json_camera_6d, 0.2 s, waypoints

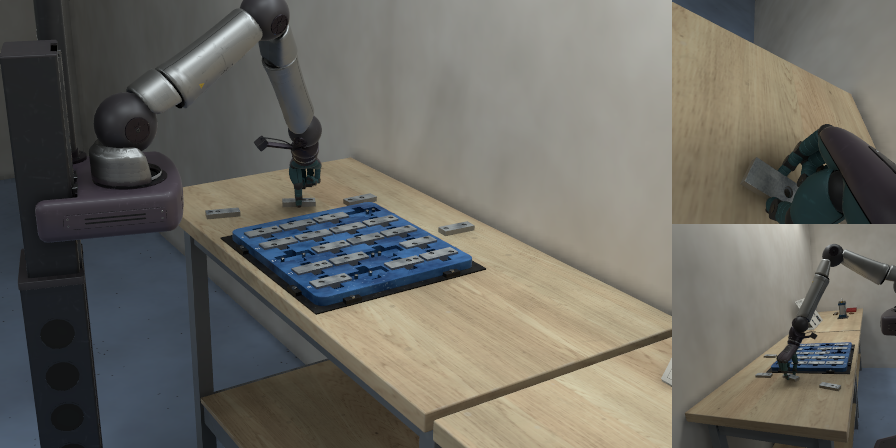R -91 -61 2309, 0 93 37, -5 -37 93, 12, tips 15 27 124, 16 65 126, 6 43 69, -10 40 63, -19 34 62. Base. Camera 810, 0 -93 -37
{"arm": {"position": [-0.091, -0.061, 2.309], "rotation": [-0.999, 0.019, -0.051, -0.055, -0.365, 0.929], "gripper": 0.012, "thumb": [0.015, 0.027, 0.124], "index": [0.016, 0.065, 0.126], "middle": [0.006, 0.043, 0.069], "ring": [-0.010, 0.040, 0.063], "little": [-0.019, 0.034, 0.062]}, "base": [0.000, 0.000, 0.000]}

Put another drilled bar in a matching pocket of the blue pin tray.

{"arm": {"position": [-0.057, -0.084, 2.279], "rotation": [-0.987, 0.057, -0.148, -0.159, -0.360, 0.919], "gripper": 0.000, "thumb": [0.020, 0.067, 0.105], "index": [0.024, 0.022, 0.101], "middle": [0.006, 0.043, 0.069], "ring": [-0.010, 0.040, 0.063], "little": [-0.017, 0.034, 0.062]}, "base": [0.000, 0.000, 0.000]}
